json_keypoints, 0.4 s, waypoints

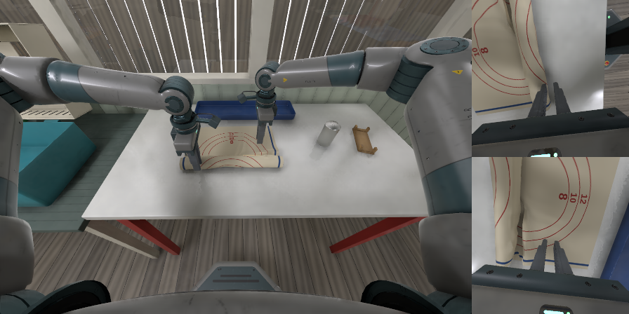R 640 -102 871, -1 0 -100, 100 1 -1, 18. L 484 138 890, 0 0 -100, -100 -1 0, 18. Base. Head 0 49. Camera 134 0 1333, 66 0 -75, 0 -100 0
{"right": {"points": [641.2, -102.2, 990.9, 621.4, -102.4, 871.0, 659.4, -102.0, 870.8]}, "left": {"points": [483.8, 137.7, 1010.2, 465.0, 137.8, 890.2, 502.7, 138.2, 890.2]}, "base": [0.0, 0.0, 0.000], "head": [0.000, 0.851]}

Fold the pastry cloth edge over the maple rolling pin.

{"right": {"points": [643.8, -103.1, 977.2, 624.6, -103.2, 857.2, 662.5, -102.9, 857.2]}, "left": {"points": [484.0, 137.8, 1010.0, 465.2, 137.8, 890.0, 502.9, 138.2, 890.1]}}
